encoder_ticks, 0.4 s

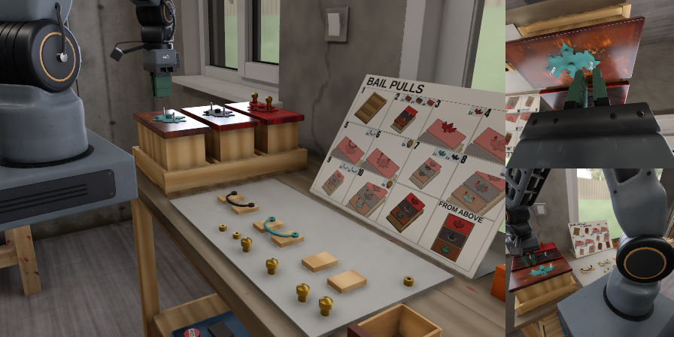R joints -34 17 118 0 45 39, 385 219 214, 0 0 -100, 9 100 0, 13. Torso joints 581. Base. Camera -81 -795 376, 56 76 -32, 80 -60 0
1661,2243,3386,2045,2564,2495,13,581,0,0,2048

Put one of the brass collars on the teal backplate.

1659,2263,3385,2048,2543,2495,0,581,0,0,2048
